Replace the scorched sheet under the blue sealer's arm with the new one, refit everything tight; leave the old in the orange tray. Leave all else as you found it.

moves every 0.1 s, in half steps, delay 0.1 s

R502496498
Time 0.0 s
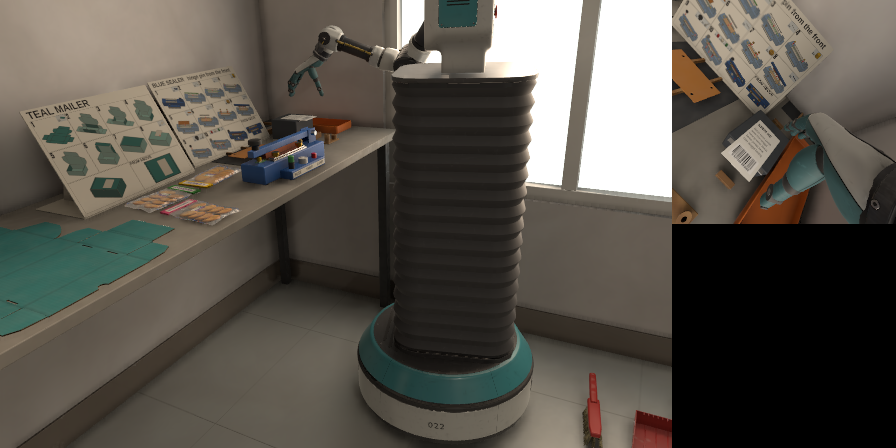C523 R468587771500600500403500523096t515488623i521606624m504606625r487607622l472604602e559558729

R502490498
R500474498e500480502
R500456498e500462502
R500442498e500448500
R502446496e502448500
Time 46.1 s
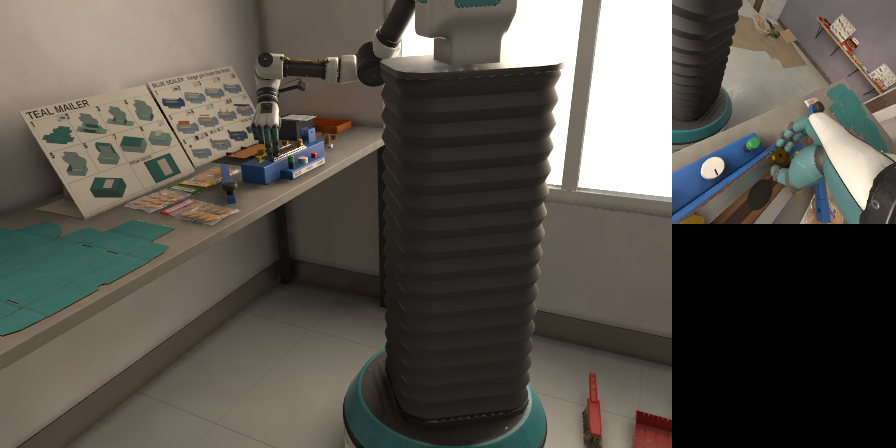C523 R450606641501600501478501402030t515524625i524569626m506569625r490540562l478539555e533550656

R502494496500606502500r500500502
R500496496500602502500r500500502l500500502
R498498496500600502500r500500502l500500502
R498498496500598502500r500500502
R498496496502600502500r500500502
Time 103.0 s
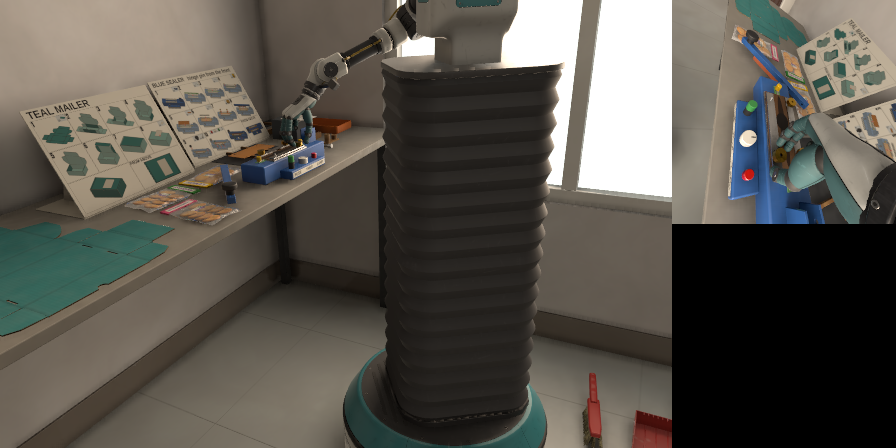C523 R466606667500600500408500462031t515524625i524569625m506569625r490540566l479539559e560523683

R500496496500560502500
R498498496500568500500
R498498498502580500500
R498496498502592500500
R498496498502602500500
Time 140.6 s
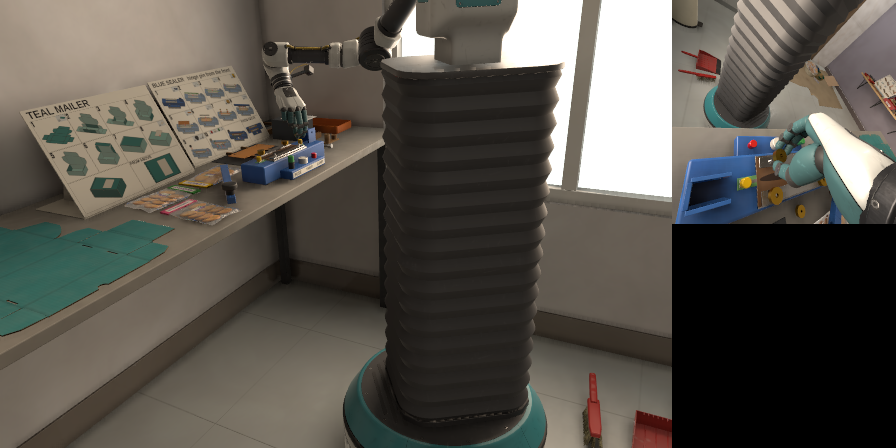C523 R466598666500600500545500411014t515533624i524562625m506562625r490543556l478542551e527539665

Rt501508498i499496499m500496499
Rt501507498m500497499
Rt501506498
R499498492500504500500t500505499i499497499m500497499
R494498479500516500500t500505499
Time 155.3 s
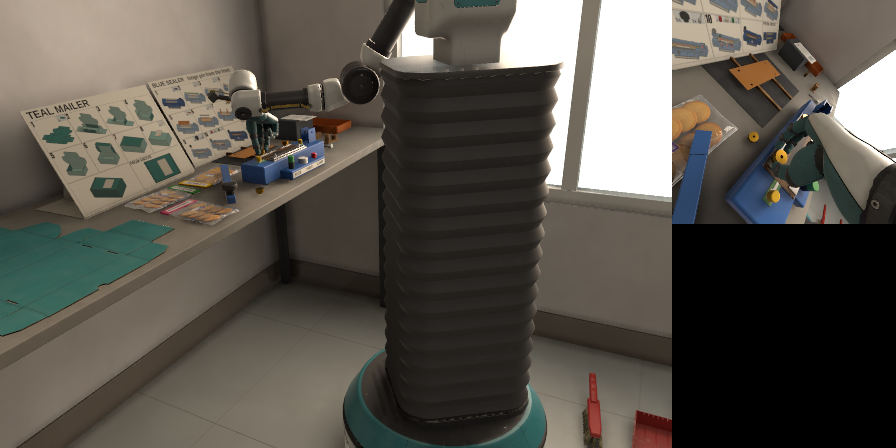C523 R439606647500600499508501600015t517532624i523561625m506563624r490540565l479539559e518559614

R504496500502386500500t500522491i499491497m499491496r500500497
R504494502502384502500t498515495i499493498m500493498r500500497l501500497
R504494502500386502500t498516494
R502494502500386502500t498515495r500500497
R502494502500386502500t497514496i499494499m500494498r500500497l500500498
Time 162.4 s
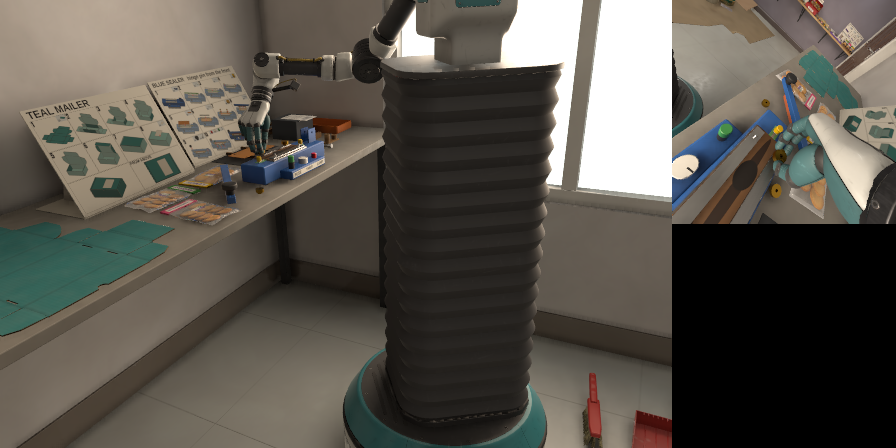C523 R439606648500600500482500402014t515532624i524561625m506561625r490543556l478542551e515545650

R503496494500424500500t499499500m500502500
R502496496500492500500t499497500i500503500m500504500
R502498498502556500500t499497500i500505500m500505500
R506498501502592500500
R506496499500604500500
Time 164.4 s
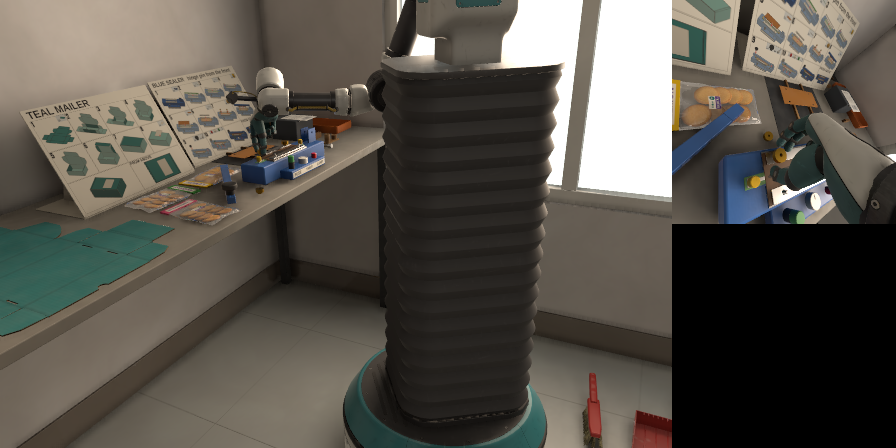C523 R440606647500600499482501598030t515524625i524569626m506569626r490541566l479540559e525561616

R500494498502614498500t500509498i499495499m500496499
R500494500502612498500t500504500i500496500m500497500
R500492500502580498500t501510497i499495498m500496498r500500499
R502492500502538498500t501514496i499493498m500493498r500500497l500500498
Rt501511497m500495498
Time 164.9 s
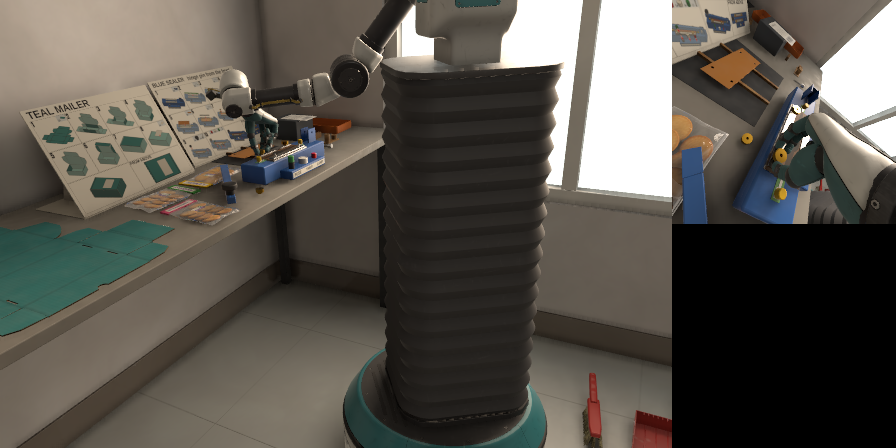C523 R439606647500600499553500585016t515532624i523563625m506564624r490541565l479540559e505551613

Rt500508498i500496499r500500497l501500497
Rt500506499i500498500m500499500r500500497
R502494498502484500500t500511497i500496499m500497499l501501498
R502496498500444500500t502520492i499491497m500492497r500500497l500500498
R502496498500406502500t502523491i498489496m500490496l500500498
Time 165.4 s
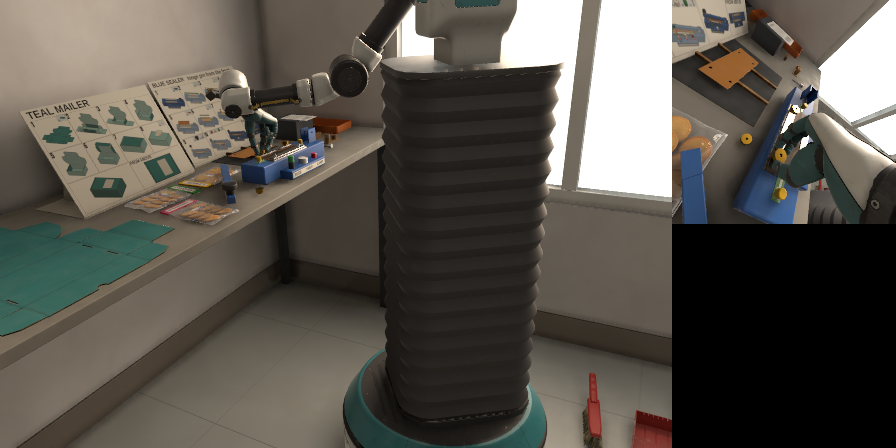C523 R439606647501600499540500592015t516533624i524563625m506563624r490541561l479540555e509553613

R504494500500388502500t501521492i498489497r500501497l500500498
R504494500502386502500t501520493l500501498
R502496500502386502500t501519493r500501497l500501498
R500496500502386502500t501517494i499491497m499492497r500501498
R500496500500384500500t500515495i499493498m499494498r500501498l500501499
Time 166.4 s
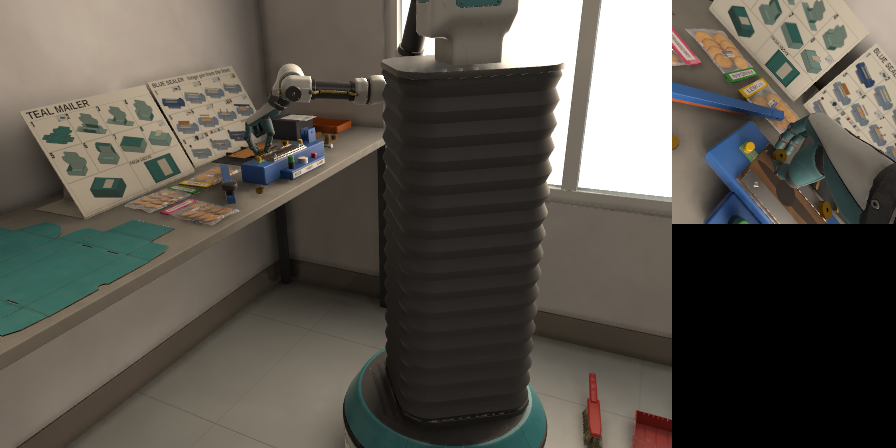C523 R440606648501600501400501505015t516533624i524562625m506563625r490543556l478542551e544560643

R498496498498398502500t500513496i499494499m500495498
R498496498498402500500t500511496i499495498
R498496498498404500500t500510497i499496499m501496499
R498496496498402500500t500508498m501497499
R500496496498400500500t500511497i499496499m500496499
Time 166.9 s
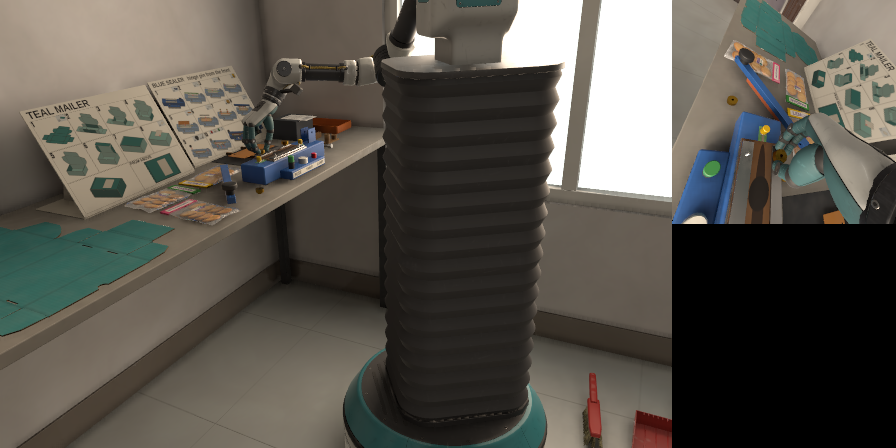C523 R440606648500600501430501428015t515532624i524562625m506563625r490543556l478542551e533550656

R500496498498396500500t500512496
R500498498498394500500t500507498i500497499m500497499
R500498496498398500500t500501500i500499500m500499500
R501496494500410498500t500498500i500501500m501501500
R500496496500470498500t499497500i500503500m500503500
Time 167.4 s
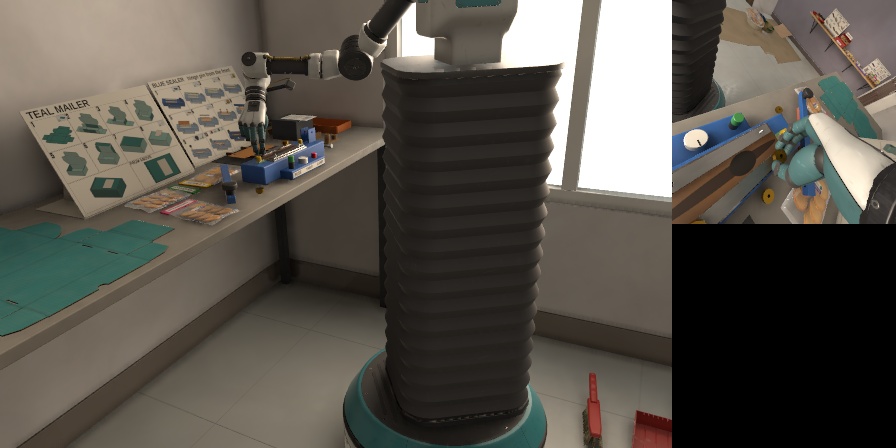C523 R439606648499600500509500400017t516531624i524562625m506563625r490543556l478542551e507542645

R502496496500538498500t499495500i500505500m500506500
R506498501502584498500t498495500i500506500r500500503l500498504
R506496499500602500500r500499504l500499503
R504496496500608502500t500498500r500498507l501498506
R502496496500604502500m500501500
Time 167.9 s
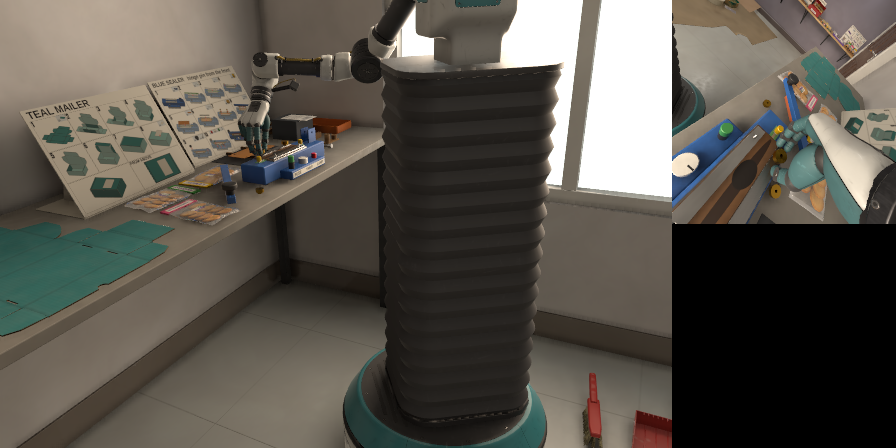C523 R440606648501600501450501413030t515524624i524569625m506569625r490542560l478540554e526548654

R500496496500602502500r500500503l500500503
R498496496500600502500r500500502l500500502
R498496496500598502500r500500502l500500502
R498496498500598502500l501499502
R500496498500602502500
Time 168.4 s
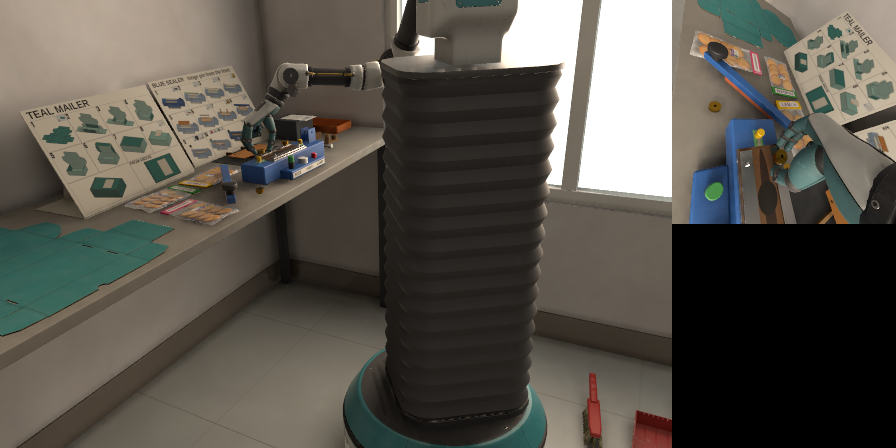C523 R440605647501600500402501480030t515524624i524569625m506569625r490541565l479539559e543556650

R500498498502606500500r500499501
R500498498502612500500
R498496498502614500500
R498496498504616500500
R498496498504616500500
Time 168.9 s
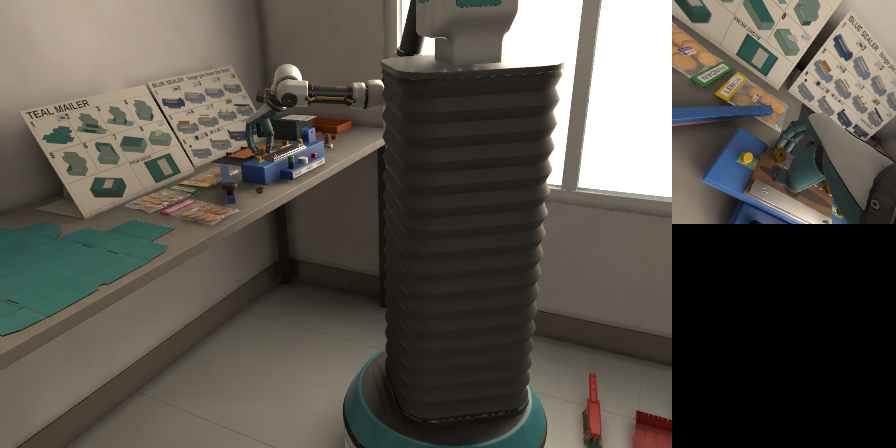C523 R440606648500600499426501567030t515524624i524569625m506569625r490540566l479539560e538564627

R498496498502616500500
R498496498502616500500
R498496498502616498500
R498496498502616498500t500505500i500498500m500498500
R500494498502614498500t502522494i499490498m500490497r500501498l500500498
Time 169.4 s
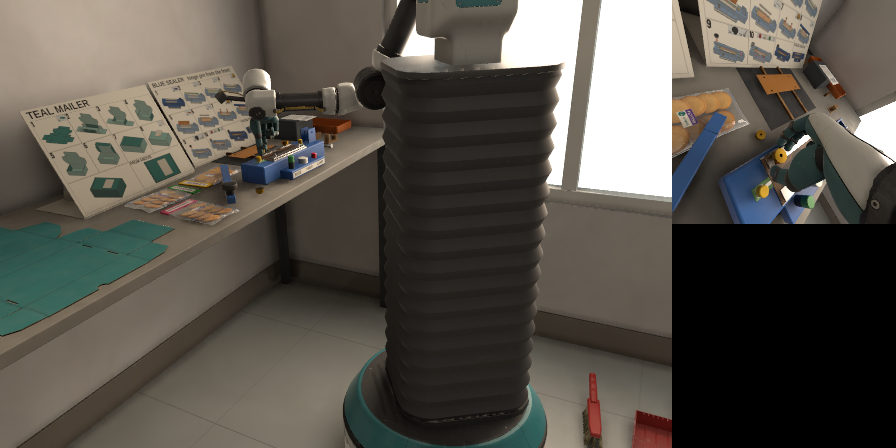C523 R440606648499600499515501599029t515525624i524569625m506569625r490540566l479539560e516558614

R502492498502568498500t500504500i500496500m500495500r499500500l500501500
R502492498502484498500i500497501m500496501r500500501l500500501
R502494500502418500500t501505499i500498499m500499500r500500501l500500501
R504496498500390500500t503526490i498488496m499489495r500500498l500500498
R504494498500388500500t506541478i497480491m499481490r500500497l501500497
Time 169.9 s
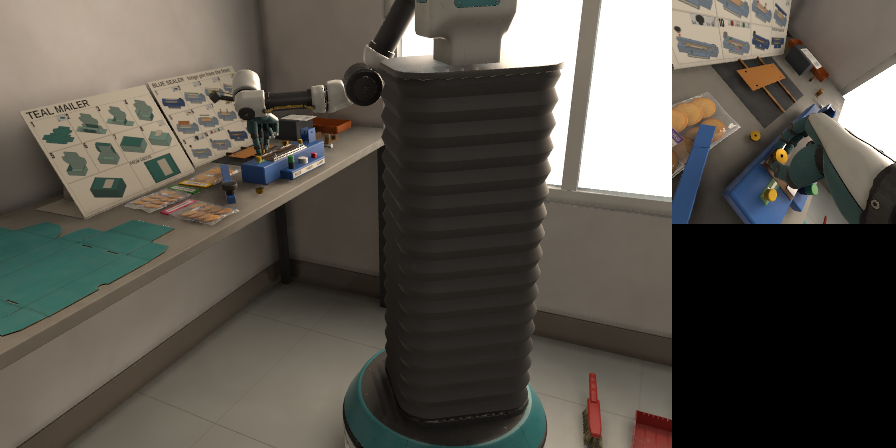C523 R439606647500600499509501600016t516532624i523563625m506563625r490540566l479539560e515557614

R502494500502386502500t503535482i498483493m499483491r500500497
R500494502502386502500t502532484i498482493m500484492r500500497l501501497
R500494500500386502500t501529486i498484494m500487494r500500497
R498494500500386502500t500525489i497486496m501490496r500500497l500500498
R498494500500386502500t499521492i497490497m500492497r500500497l500500498
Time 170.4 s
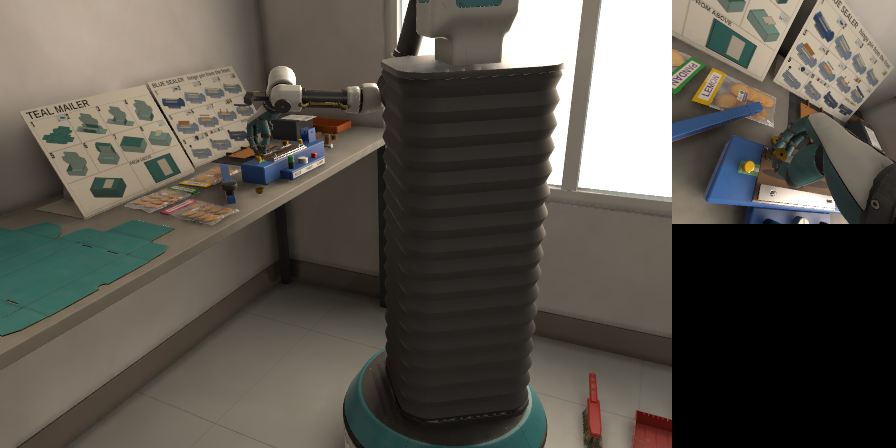C523 R440606647501600500423501563012t517535623i525562624m505561624r490540561l479540555e537564625

R498494498500388502500t498516494i498492498m500494498l500500498
R496494498498392502500t498512496i498494498m500496498r500501497l500501498
R498496498498396500500t498506498i499497499m501498499l500501498
R498496498498400500500t499505498m501499499
R498494498498404500500t500507498i499496499m501497499r499501499
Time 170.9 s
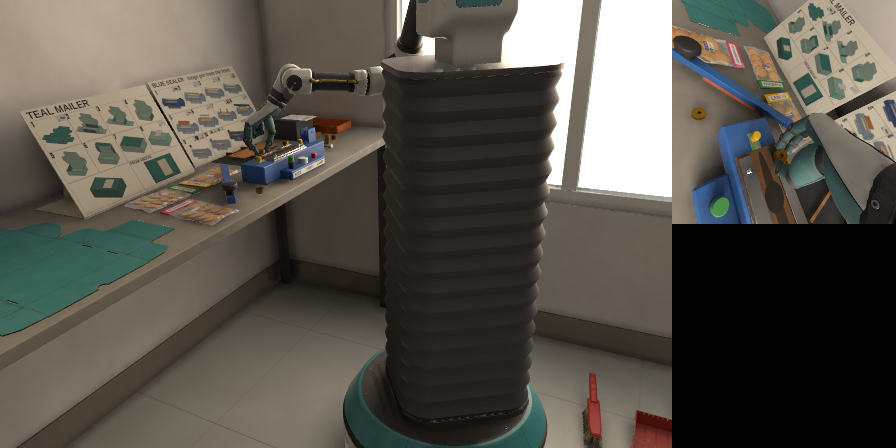C523 R440606648500600501406501467015t514533623i524562625m506563624r490541557l479541552e542555651

R498494498498404500500t501512496i499494498m500495498l500501499
R498496498498402500500t502519493i499491497m500491497r500501499
R498496496498400500500t503521493i499490497r500502499
R498496496498396500500t503522492m500491497
R500496496498396500500t501511497i499496499m500496499r499500500
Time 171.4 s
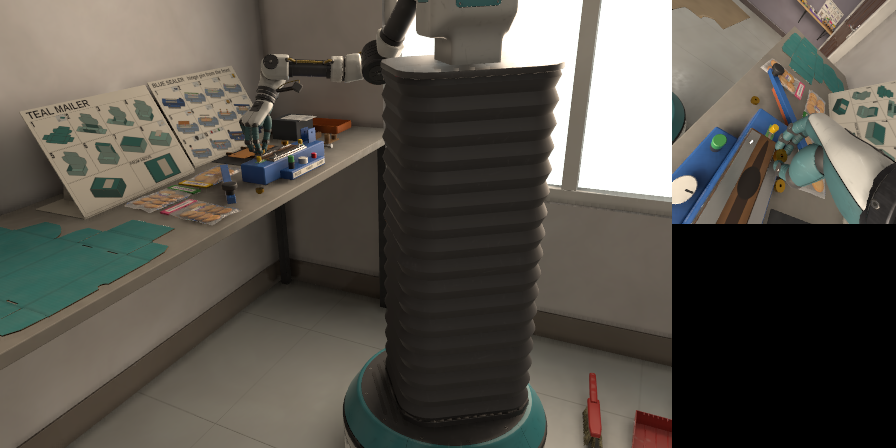C523 R440606648500600501462501407013t515533623i524561625m506561624r490543556l478542551e522547653

R500496496500398500500t499500500i499500500m500501500r500499500
R501496494500410498500t499498500i499502500m500502500
R503496494500444498500r500499500
R503496494500476498500
hold
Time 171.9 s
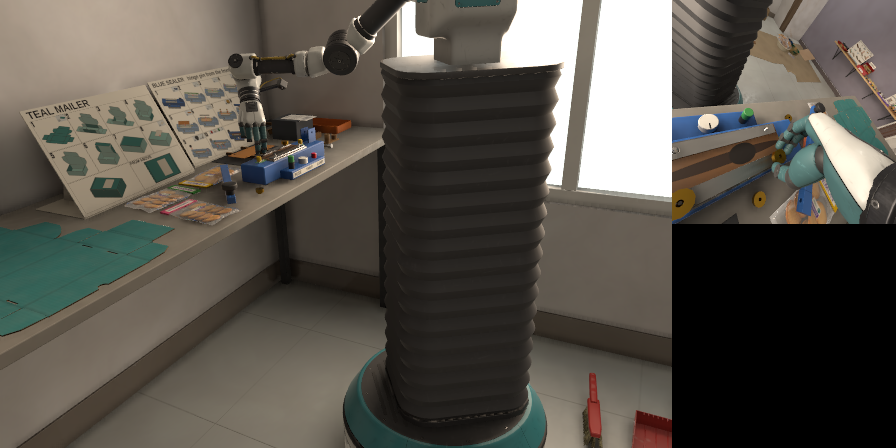C523 R439606647499600499522499402019t515529624i523563625m506563624r490541556l478542551e502539642

Rt499503499
hold
R504494496
Rt499503499i500501500m500501500
R502494498502524500500t499500499i500503500m500503500
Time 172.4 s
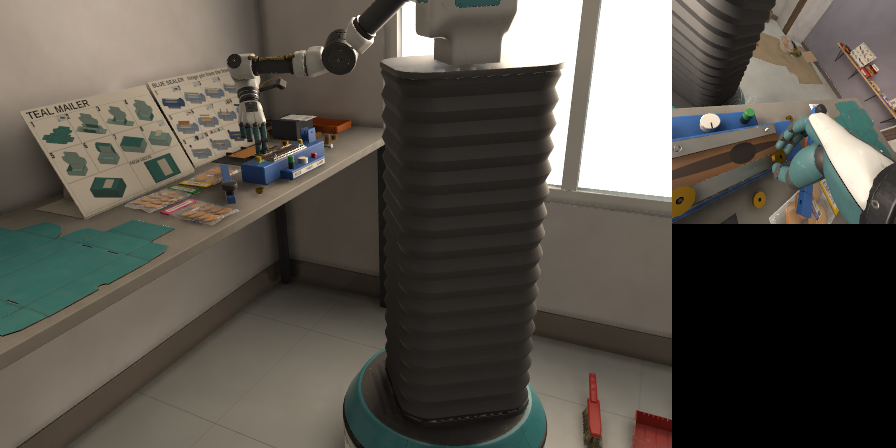C523 R439605647500600500522500402020t514529624i523563625m506564624r490541556l478542551e502539642

R502496498502562500500
R504496500500590500500
R506494499498602500500
R504494498498606502500t500499500
R502496496500604502500t501498501i500501500m500501500r500500502l500499501
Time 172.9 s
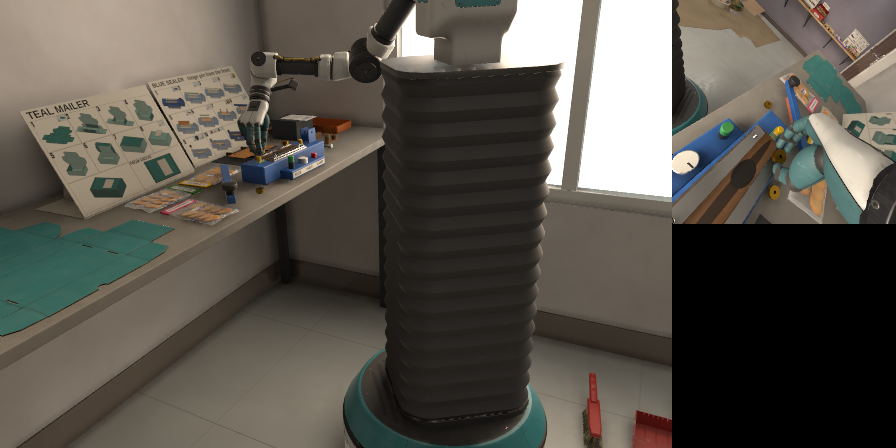C523 R439605647501600501453501412023t513529623i523566625m506566624r490541556l478542551e525548654

R502496496500600502500
R500496496500598502500t501498501i500502500m500501500l501499504
R500498498500596502500t501498501m500502501r500500502l500499503
R500498498500598502500i500502501r500499506
R500498498502602500500r500499505l501498503
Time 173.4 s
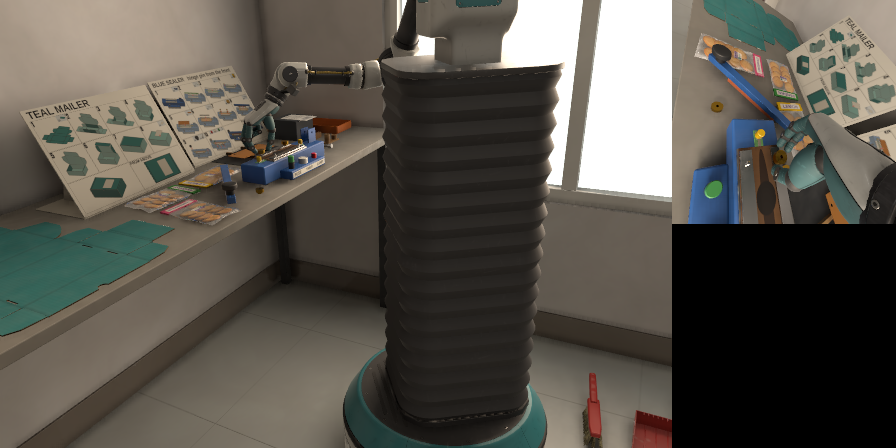C523 R440605647501600499403500476028t515525624i523568625m506569625r490541560l478540555e542556651

R500498498502606500500t500499500r500500504l501498503
R500498498502610500500r500500502l501499503
R500498500504612500500r500500502
R498498500504614498500r500500502l500500502
R498498498502616498500
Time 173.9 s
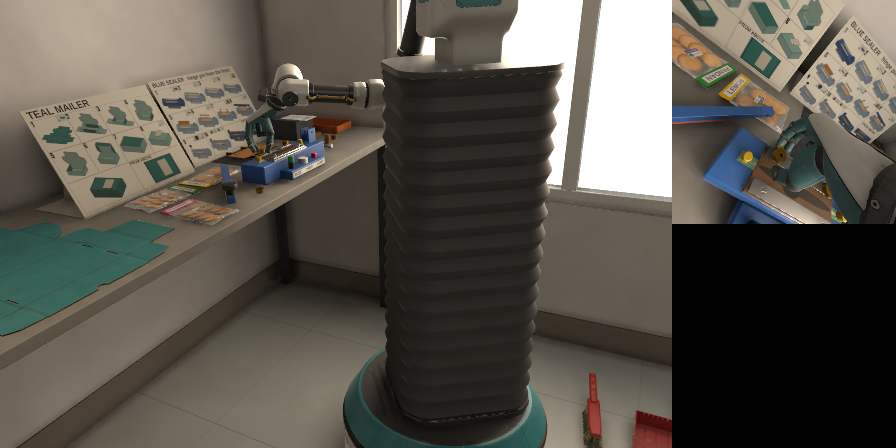C523 R440605647500600499424501564030t515524624i523569626m506569625r490540565l479539558e539564627

R498496498502614498500l500500501
R500496498504614498500
R500496498504616498500
R500496498502616498500t500503500i500498500m500499500
R500494498502616498500t502516496i499491498m500492498r500500498l501501499
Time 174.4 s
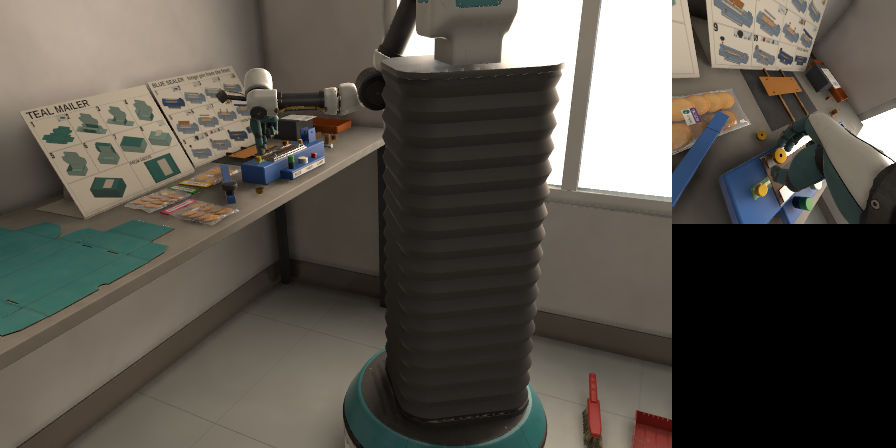C523 R440605647499600499511501599029t515525624i523569626m506569625r490540566l478538559e518558614

R502494498502582498500t500505500i500494500m500495500r500499500l501501500
R502494500502502498500t500503500i500496500m500496500
R504496500500428498500t501510497i500495498m500496498
R506496499500394498500t504530487i498486494m500487493r500501498l500500498
R506494499500388500500t505539480i497481492m499483491r500500497
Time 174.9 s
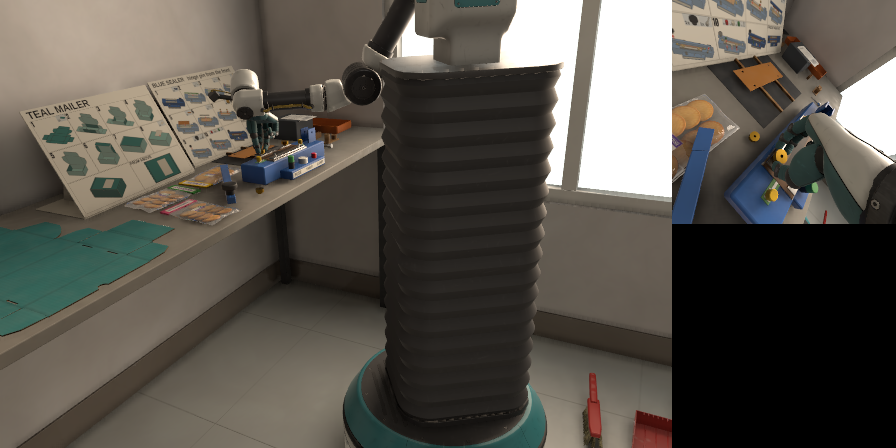C523 R439606647500600499503501600014t517533623i523563625m506562624r490540566l479539559e519559614

R502494500502386500500t503533483i497482493m499485493l500500497
R500494500502384502500t501532484i497481493m500484493r500500497
R500494500500384502500t499529487i498482494m501487495r500500497l501501498
R500494500500386502500t498526488i499484494m501488495l501501498
R498494500500386502500t497522491i499487496m500490496r500500497l500501498
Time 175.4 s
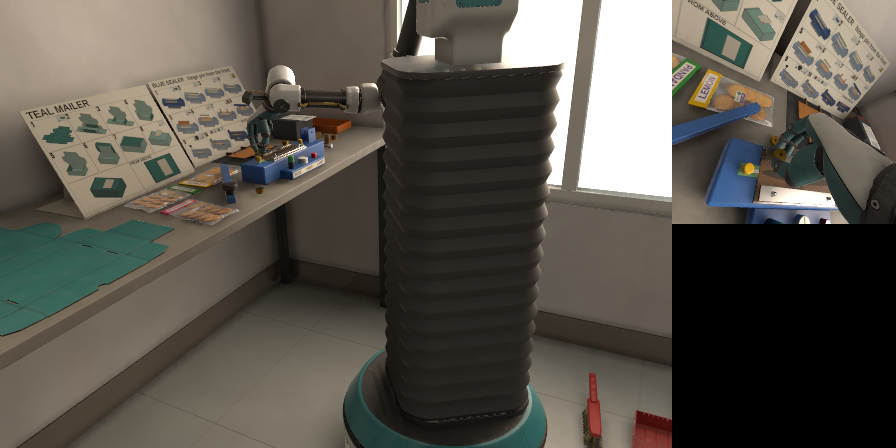C523 R440605647501600500419501559012t519534623i524562625m505561624r490540561l479540555e540564629

R498496498500386500500t495516494i499491497m500493497l500500498
R498496498500390500500t495511496i498494498m501496498r500501497l500500498
R498496498498396502500t496507498i499496499m501498499l500501498
R498496500498400502500t498505498i499498499r500501498l500501498
R498496500498402500500t499508498i499497499m500496499r500501499
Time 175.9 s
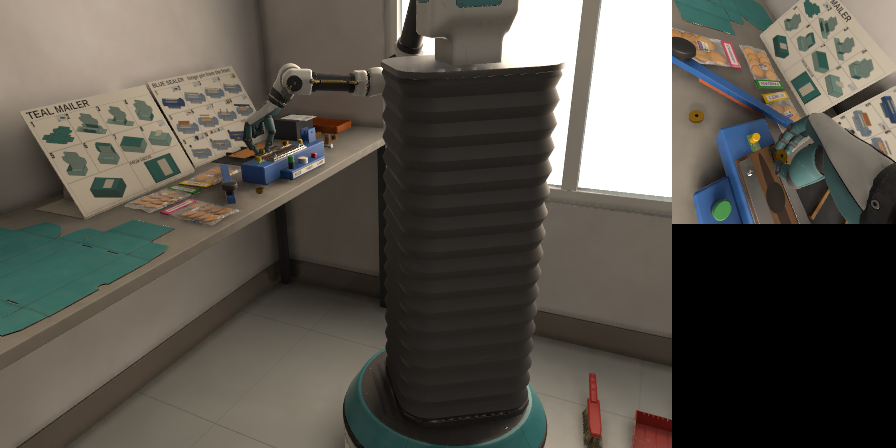C523 R440605647500600501404500471015t514532623i524562625m506563624r490541557l478541552e542555651

R498496498498402500500t500512496i499495498m500495498
R498496498498402500500t501517494i498492498m500492497r499502499
R498496498498400500500t502520493i498491498m500491497
R498496498498394500500t502521492i498491497
R498496498498394500500t501513496i499494498m500494498
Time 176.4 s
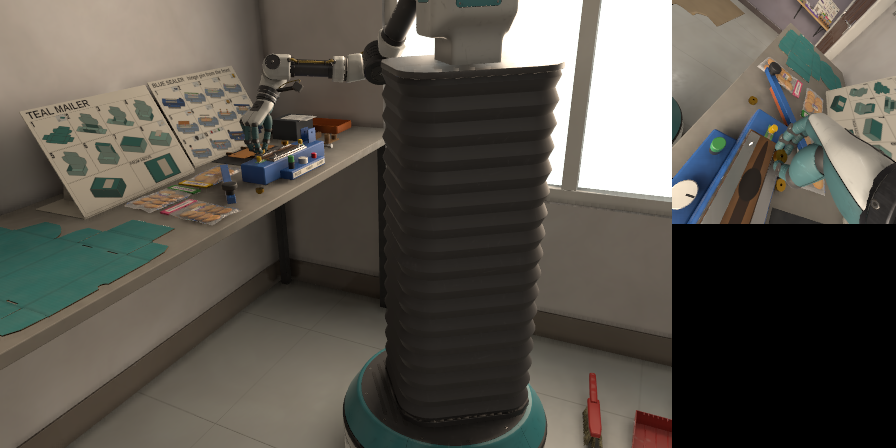C523 R440605648500600501459501409013t515533623i523561625m506562624r490542556l478541551e524548654

R498496498498396500500t499502499i500499499m500499499r500499500
R500496496500410498500t499499500i500500499m500501500
R501496494500470498500t499497500i500502500m500503500
R502496496500538498500t499496500i500504500m500505500
R506496501500584500500
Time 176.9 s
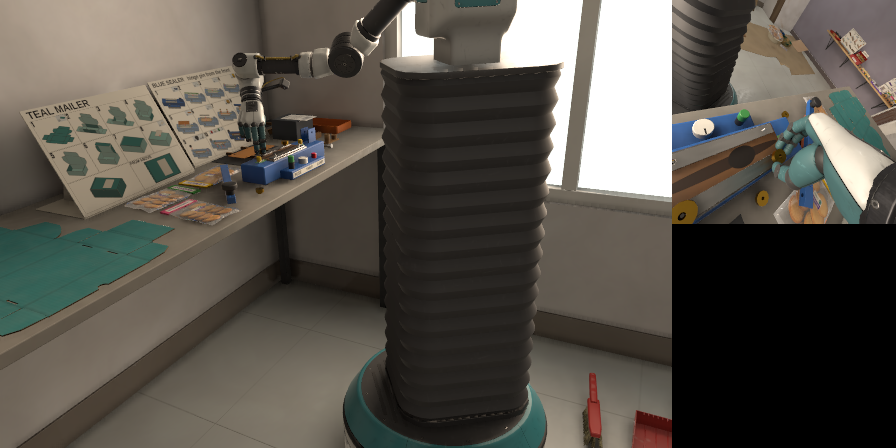C523 R439606647500600501500501400020t514529624i524564625m506565624r490541556l478541551e510543647

R506494499500600500500t499498500
R504494496498606500500t500498500i500502500m500502500r500499504l501498502
R501494494498604502500t500497501i500502501m500502501l500498505
R500496496500602502500t501497501i500502501r500499507l501498505
R500496496500598502500i500502501l500499503
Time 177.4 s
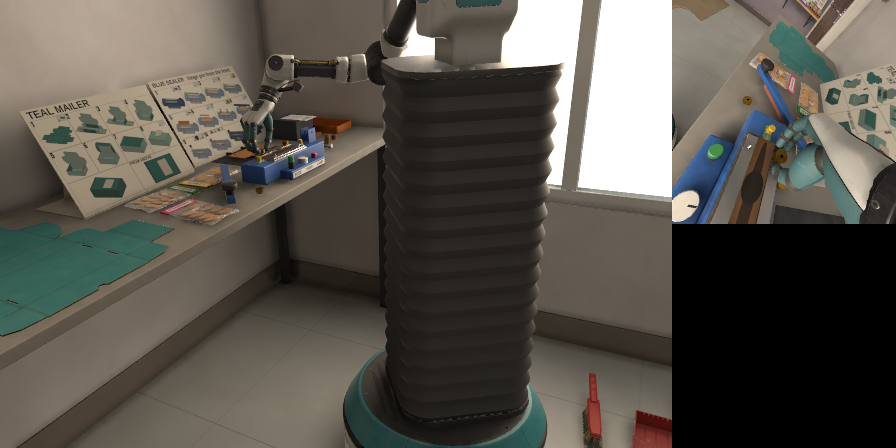C523 R440605647501600500424501436028t514525624i524568625m506569625r490540561l478539555e535551656

R500498496500596502500r500500504l500500502
R498498498500598502500l500500502
R498498498502602500500r500500502
R498498498502606500500l501500502
R498498498502610500500
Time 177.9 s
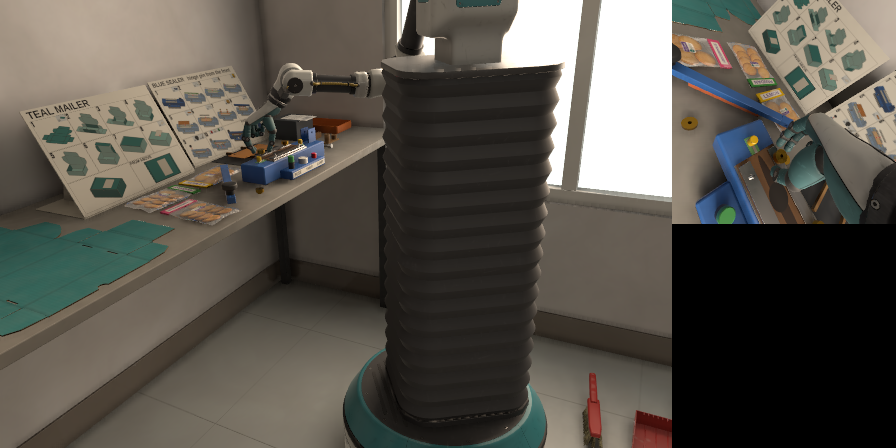C523 R440605647500600499401500515030t515524624i524569626m506569625r490540565l479539558e544560641

R500498500502614500500
R500498500502616498500l500500501
R498498498502616498500
R498498498502616498500
R498496498502616498500
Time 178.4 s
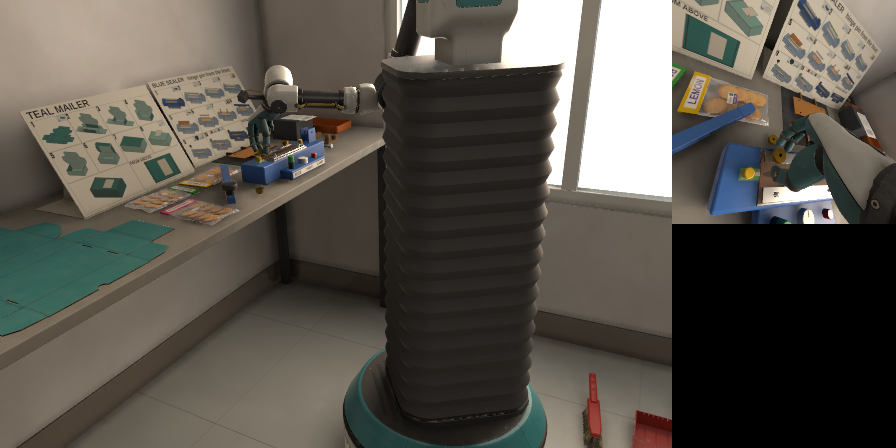C523 R440605648500600498457501590030t515524624i524569626m506569625r490540566l479539560e531563619

R498496498502614498500
R498496496502614498500t500505499i499497499m500498499
R500496496502614498500t502520495i499489497m500491497r500500498l500500498
R502492498502592496500t501507498i499496499m500497499r500501500l501500500
R502492498502552496500t502520493i499490497m500491497r500501498l500501498
